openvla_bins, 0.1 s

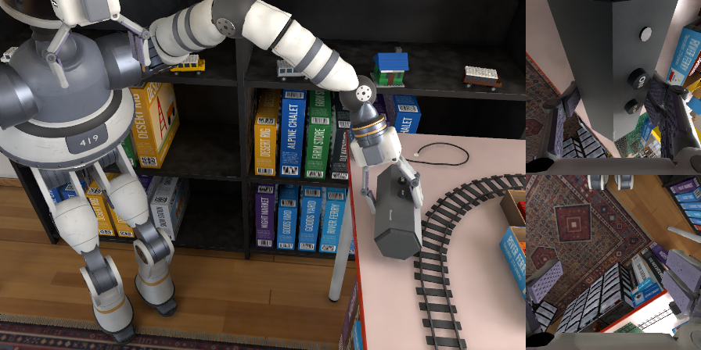R -258 -167 687, 0 75 66, 77 -42 48, 120. L 266 54 845, 37 91 20, 84 -24 -48, 76. Camera 675, 0 -75 -66

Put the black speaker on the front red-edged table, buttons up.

128 128 128 128 128 128 255 129 128 132 128 129 129 140
